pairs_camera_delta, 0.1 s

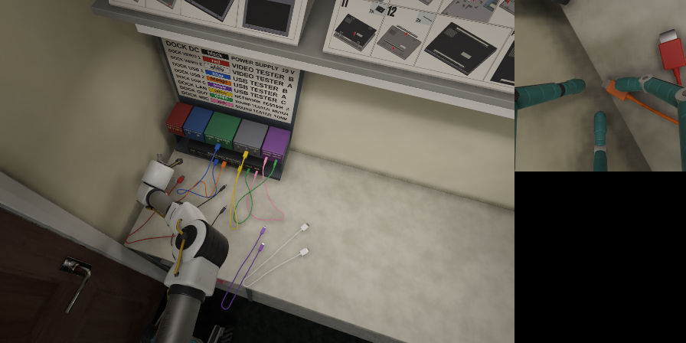R -398 4 1200, -30 -2 95, 3 100 3, 40, tips 0 -26 199, 23 13 200, -23 13 200. Base. Camera 1097, 1 -47 -88

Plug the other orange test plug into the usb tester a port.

position x=+2 y=+3 z=+0 rotation rx=+1.5 ry=+1.4 rz=-2.5 grip=+1 thumb thumb_x=+0 thumb_y=+1 thumb_z=+0 index index_x=+0 index_y=+2 index_z=+0 middle middle_x=+1 middle_y=-1 middle_z=+0
